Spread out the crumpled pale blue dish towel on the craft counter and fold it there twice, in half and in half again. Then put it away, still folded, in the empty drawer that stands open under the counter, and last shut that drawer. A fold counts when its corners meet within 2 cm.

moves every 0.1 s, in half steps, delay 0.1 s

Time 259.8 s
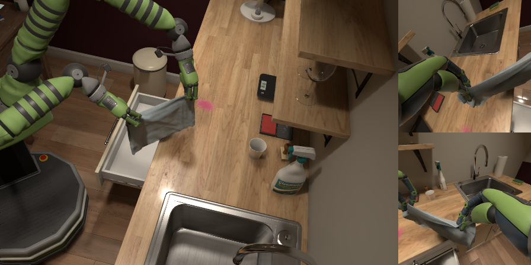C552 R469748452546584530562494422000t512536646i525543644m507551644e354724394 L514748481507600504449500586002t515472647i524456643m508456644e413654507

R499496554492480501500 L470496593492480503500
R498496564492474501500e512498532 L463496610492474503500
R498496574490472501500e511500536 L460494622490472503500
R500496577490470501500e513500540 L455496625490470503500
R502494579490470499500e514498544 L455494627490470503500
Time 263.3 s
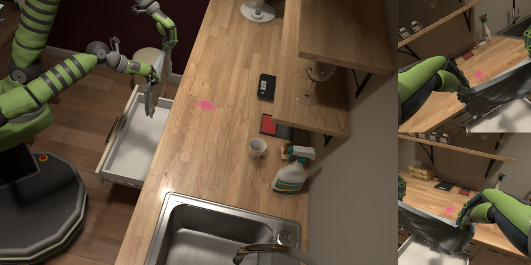C552 R476753501527591533596479479000t512536646i526542644m507551645e362726429 L490752554512597481408518534001t513472647i522457644m510456645e401654521

R499562496e501562504 L500558500e508562499
R499568496e502566502 L498564500e512564498
R499570494e502566502 L498566500e514564498
R499568494e502564502 L498564500e514564498
R499562494e500562502 L500560500e510562499
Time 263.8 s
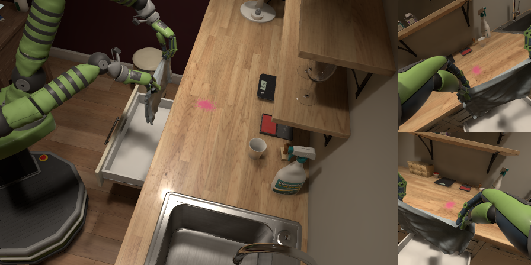C552 R476765501527591533596479479000t512536646i526542644m507551645e362738429 L490764554511597481408518534001t513472647i522457644m510456645e401665521

R499560496e499560504 L500556500e508562499
R499558496e499558504 L500556500e506562499
R499558496e499560504 L498556502e506562499
R499560494e499560504 L498558502e506562499
R499560494e501562504 L498558502e506562499
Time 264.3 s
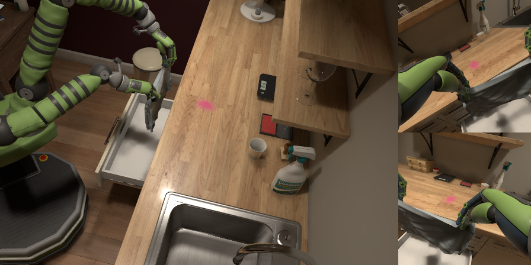C552 R476777501527591533596479479000t512536646i526542644m507551645e362749429 L490776554512597481408518534001t513472647i522457644m510456645e402677521

R499560494e501562504 L500556500e506562499
R499560494e501562504 L500556500e506562499
R499558494e499560504 L500554500e506562499
R499560496e499562504 L498558500e506562499
R499560496e499560504 L498556500e506562499
